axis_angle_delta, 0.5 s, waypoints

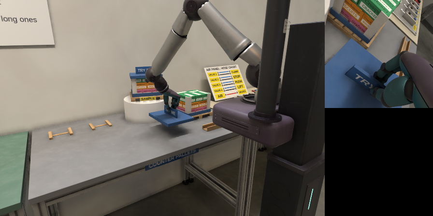R 499 118 938, 0 0 -100, 6 -100 0, 0, tips 16 39 124, 24 54 125, 9 53 125, -10 43 56, -22 42 51. Base. Camera -390 695 1275, 82 -48 -29, -51 -86 -3

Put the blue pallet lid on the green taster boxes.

position: -0.6 -1.4 8.7; rotation: -0.02 0.00 1.00 22.7; gripper: 0.0; thumb: 0.1 2.5 -1.1; index: -0.2 -1.3 -0.6; middle: -0.4 -1.4 -0.8; ring: 0.0 0.0 0.0; little: 0.1 -0.1 0.1
base: 0.0 0.0 0.0
